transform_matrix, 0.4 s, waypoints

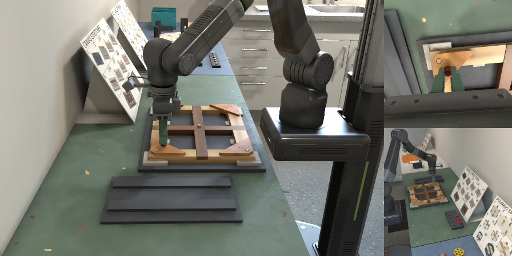R 508 264 917, 0 0 -100, 0 -100 0, 12. Base. Camera 468 1238 1396, -3 -91 -42, -100 3 2
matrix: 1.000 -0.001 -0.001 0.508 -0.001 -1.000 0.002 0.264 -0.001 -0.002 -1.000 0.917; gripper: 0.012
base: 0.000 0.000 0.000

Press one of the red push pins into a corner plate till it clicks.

matrix: 1.000 -0.001 0.001 0.507 -0.001 -1.000 0.004 0.263 0.001 -0.004 -1.000 0.907; gripper: 0.000
